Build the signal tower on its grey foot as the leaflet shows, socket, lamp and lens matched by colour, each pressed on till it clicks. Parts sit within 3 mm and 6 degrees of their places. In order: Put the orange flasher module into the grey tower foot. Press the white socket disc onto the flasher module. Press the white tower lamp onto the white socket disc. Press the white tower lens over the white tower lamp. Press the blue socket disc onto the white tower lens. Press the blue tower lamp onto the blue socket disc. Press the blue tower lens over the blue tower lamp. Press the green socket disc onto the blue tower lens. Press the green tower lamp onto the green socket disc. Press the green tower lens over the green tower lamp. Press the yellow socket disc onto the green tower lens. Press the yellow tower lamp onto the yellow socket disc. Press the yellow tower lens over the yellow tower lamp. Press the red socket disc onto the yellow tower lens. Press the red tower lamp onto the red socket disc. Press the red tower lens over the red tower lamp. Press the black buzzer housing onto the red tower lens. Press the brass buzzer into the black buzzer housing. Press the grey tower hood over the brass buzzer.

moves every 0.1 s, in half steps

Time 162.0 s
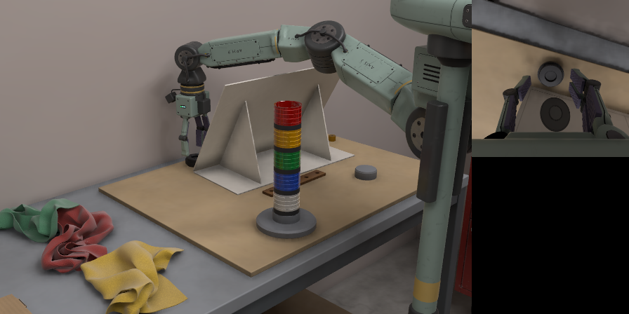C521 R469639639500600500554500584070e551566604

Re487480484
Re489482485
Re488484487
hold
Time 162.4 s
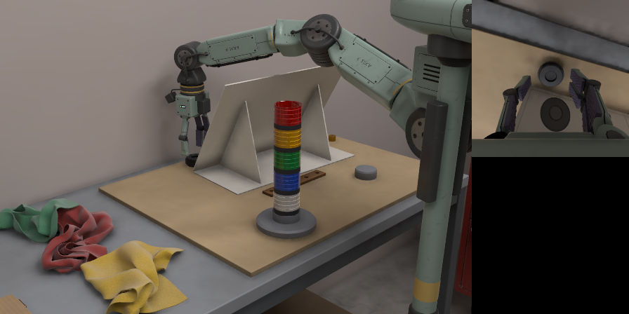C521 R469639639500600500554500584070e549562600

hold
hold
R500520500500500500494
R500540500e503526514
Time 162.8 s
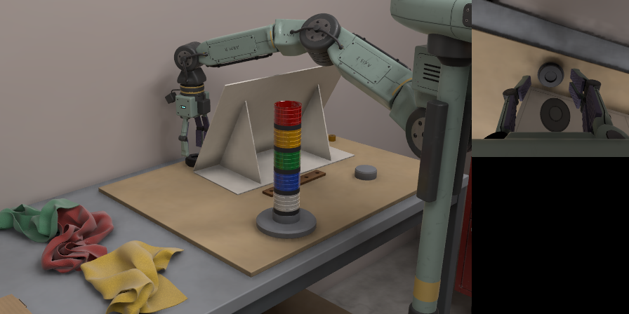C521 R469639639500600500554500584070e549562600

R500538500e504528517
R499522502e504518510
R500508500e502508505
hold
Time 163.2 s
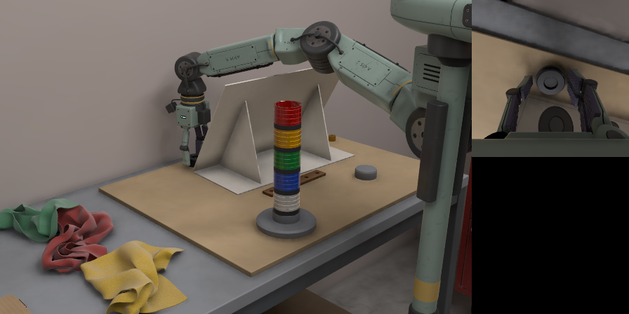C521 R469646639500600500554500584064e550567603

hold
hold
R500500500500500500480
hold
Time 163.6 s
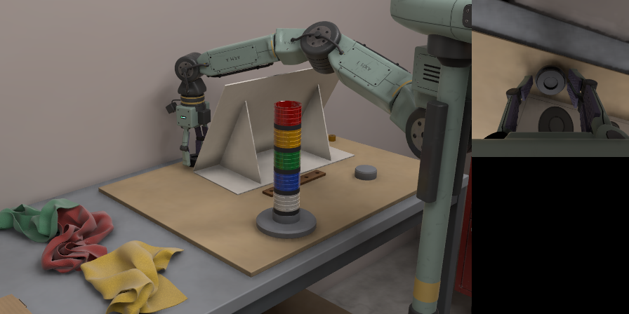C521 R469646639500600500554500584064e550567603

R500500500
hold
hold
hold
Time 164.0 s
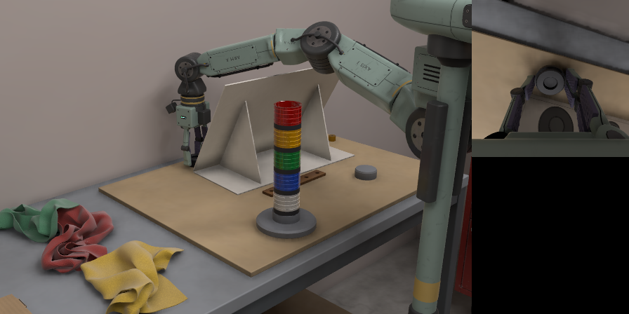C521 R469646639500600500554500584054e550567603

R500496500
R500478500
R500456500e509494504
R500430500e512496507
